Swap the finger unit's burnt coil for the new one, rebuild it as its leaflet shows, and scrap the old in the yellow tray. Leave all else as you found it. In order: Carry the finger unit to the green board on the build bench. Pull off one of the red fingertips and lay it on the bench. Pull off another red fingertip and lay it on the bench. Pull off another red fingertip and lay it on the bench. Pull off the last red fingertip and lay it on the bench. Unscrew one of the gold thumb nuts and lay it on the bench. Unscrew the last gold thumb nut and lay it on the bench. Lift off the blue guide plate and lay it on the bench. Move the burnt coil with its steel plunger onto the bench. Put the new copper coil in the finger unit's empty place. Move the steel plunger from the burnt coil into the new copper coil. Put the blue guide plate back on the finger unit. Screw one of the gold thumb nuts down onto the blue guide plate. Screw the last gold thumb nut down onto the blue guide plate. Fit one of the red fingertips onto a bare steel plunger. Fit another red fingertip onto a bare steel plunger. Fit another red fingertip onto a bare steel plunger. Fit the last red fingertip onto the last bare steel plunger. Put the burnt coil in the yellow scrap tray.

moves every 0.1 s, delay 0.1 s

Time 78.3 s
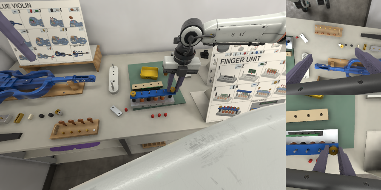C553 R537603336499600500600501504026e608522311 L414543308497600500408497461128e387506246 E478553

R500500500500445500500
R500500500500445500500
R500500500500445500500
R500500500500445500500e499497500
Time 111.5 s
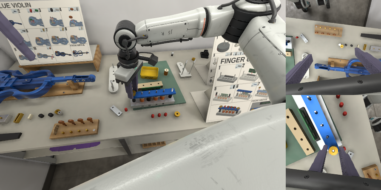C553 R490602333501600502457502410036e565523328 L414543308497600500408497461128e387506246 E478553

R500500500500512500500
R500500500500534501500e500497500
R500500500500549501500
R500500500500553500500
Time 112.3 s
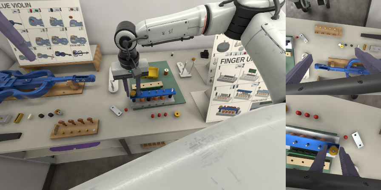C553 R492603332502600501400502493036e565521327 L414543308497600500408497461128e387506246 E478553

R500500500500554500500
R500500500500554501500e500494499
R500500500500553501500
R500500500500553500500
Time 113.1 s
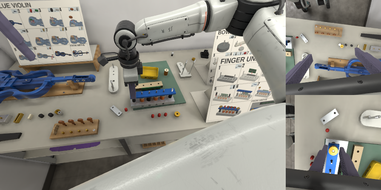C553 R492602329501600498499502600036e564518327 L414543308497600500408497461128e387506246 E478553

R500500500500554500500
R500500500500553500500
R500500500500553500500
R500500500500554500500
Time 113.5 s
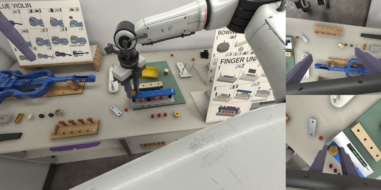C553 R491603329499600498573502569036e563516327 L414543308497600500408497461128e387506246 E478553

R500500500500554500500e498491498
R500500500500553500500
R500500500501553500500
R500500499500554500500
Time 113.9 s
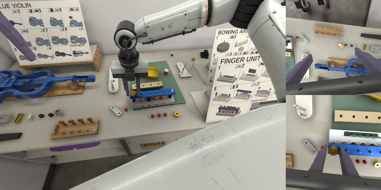C553 R489603330498600499600502494036e563513326 L414543308497600500408497461128e387506246 E478553

R500500500500554500500
R500500501500554500500
R500500500500542500500
R500500500500520500500
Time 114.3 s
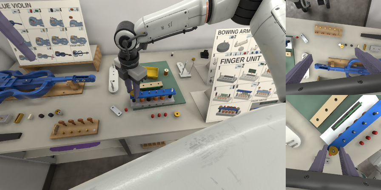C553 R489603331498600501564502423036e562511326 L414543308497600500408497461128e387506246 E478553

hold
hold
R500500500500499500488
hold
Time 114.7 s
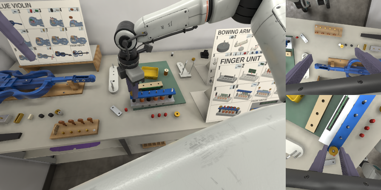C553 R489603332498600501549502413036e562511325 L414543308497600500408497461128e387506246 E478553

hold
hold
hold
R500500500500500500494
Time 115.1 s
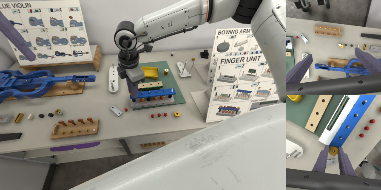C553 R489603332498600501550502413027e562511325 L414543308497600500408497461128e387506246 E478553

R500500500500488500500
R500500500500467500500
R500500500500452500500e501503501
R500499500500447500500
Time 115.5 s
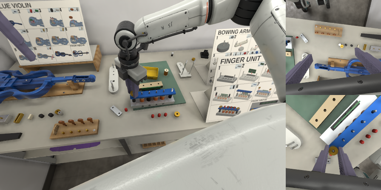C553 R489603331498600501575502434027e562512326 L414543308497600500408497461128e387506246 E478553

R500499500500446500500
R500499500500446500500
R500499500500446500500
R500499500500446500500
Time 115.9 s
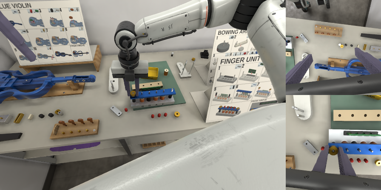C553 R489603329498600499599502510027e563514326 L414543308497600500408497461128e387506246 E478553

R500499500500446500500e500504501
R500499500500446500500
R500499500500446500500
R500499500500446500500
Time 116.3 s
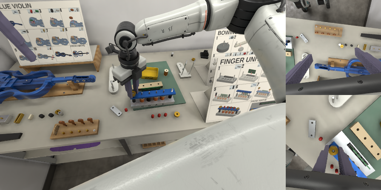C553 R491603329499600498561502580027e564517327 L414543308497600500408497461128e387506246 E478553

R500499500500447500500e500502500
R500499500500447500500
R500499500500446500500
R500499500500446500500
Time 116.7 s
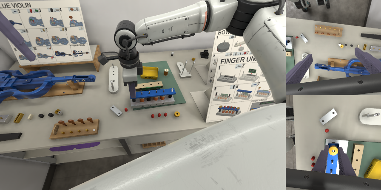C553 R492602330501600498484502599027e564518327 L414543308497600500408497461128e387506246 E478553

R500499500500446500500e500500500
R500499501500446500500
R500499501500446500500
R500499500500446500500
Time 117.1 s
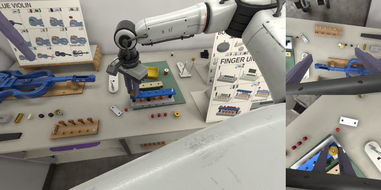C553 R493602331502600499417502555027e564520327 L414543308497600500408497461128e387506246 E478553

R500499500500446500500
R500499500500446500500
R500499500500446500500e501500500
R500499500500447500500
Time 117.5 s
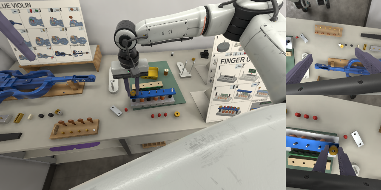C553 R492602333502600501403502477027e565522328 L414543308497600500408497461128e387506246 E478553

R500499500500447500500
R500500500500446500500
R500499500500458500500
R500498500500480500500
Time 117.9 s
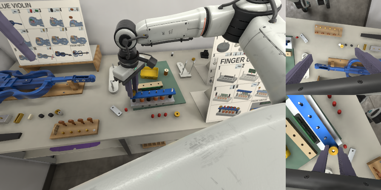C553 R490602333500600502448502414027e565523328 L414543308497600500408497461128e387506246 E478553

R500498500
hold
hold
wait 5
R500492500
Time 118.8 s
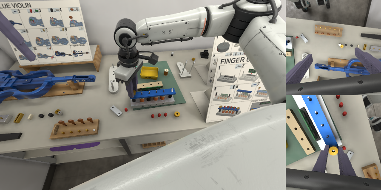C553 R490601333500600502457502410027e565523328 L414543308497600500408497461128e387506246 E478553

R500485499
R498486500500503500500
R494491501500507500500
R487496503500512500500
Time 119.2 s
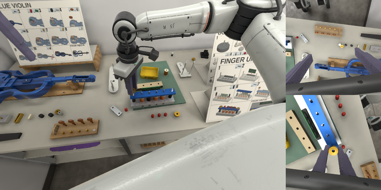C553 R490597333500600502455502411027e565521328 L414543308497600500408497461128e387506246 E478553

R480500505500516500500e479496500
R474505506500517500500
R469510508500517500500
R465515508500517500500
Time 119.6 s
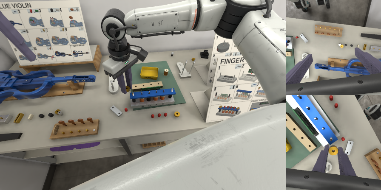C553 R482597335501600501437502423027e557520328 L414543308497600500408497461128e387506246 E478553

R464520508501518501500
R466524507501518501500
R469528507501517501500
R475532506501517501500
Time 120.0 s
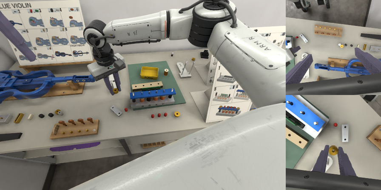C553 R468605338502600501418502442027e540526326 L414543308497600500408497461128e387506246 E478553

R482533504501516500500
R490532503501510501500
R496528502501504501500
R499520500
